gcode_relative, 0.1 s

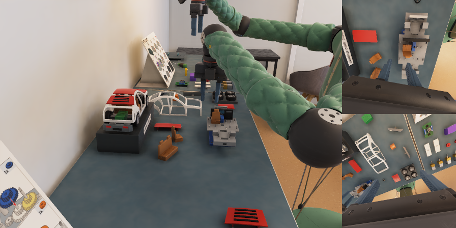R 739 -35 1188, 0 0 -100, 0 -100 0, 110. L 592 350 1004, 2 0 -100, -100 -2 -2, 37. Camera 419 1312 1336, 29 -88 -38, -95 -32 1

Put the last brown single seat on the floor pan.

T2 G91 G1 X8.9 Y5.2 Z-3.0 A-0.1 B0.1 C-3.8 S38.6
